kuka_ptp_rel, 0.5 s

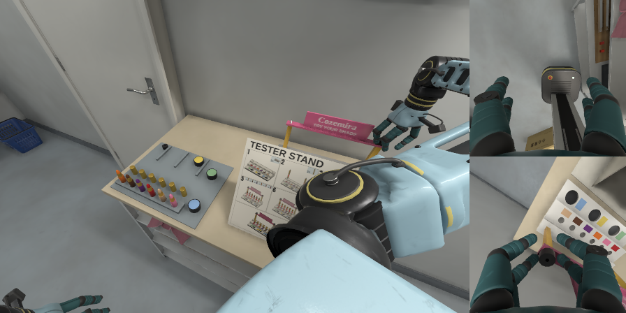R joints 55 138 -89 74 -58 76 64, 16 -727 218, 0 0 -100, 66 76 0, 28, tips 19 -23 131, 19 21 130, -19 22 131, -19 -22 131. L joints 49 47 -67 119 -117 96 -24, 383 149 62, 0 0 -100, 0 -100 0, 112, tips 19 66 131, 19 -66 131, -19 -66 131, -19 66 131. Torso joints 754. Base. Head -50 45. Camera 103 -65 607, 45 -55 -70, -77 -64 0

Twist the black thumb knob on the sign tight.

R: PTP_REL {A1 6.63, A2 -4.38, A3 1.73, A4 -7.38, A5 -6.67, A6 5.30, A7 -59.52}
R: GRIP(36.2)
